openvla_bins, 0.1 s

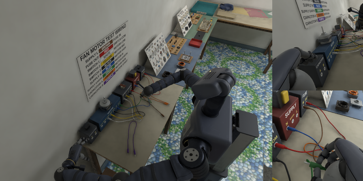R 50 44 1504, -42 53 73, 53 -51 68, 1, tips 17 35 106, 19 56 108, 7 45 63, -10 43 56, -22 42 51. L -295 358 1074, 35 23 91, 13 95 -29, 96, tips 15 12 123, 21 -106 124, 4 -106 125, -13 -107 122, -28 -104 102. Camera 1166, 1 -71 -70

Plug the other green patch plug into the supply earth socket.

130 125 131 128 132 133 0 128 128 128 128 128 128 128 128 128 128 128 128 128 128 128 128 128 128 128 128 128 255 128 128 128 128 128 128 128 128 128 128 128 128 128 128 128
